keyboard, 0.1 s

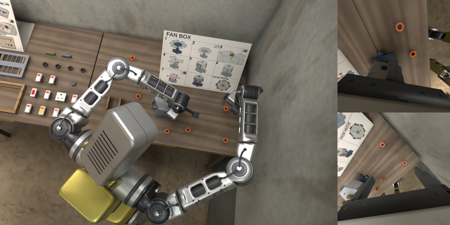R 328 1114 387, 0 100 0, 74 1 -68, 110. L 80 1258 418, -5 100 3, -64 -1 -77, 0. Base. Camera 1353, 4 95 32, 100 -4 0

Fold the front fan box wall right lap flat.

R> a1 L> a1
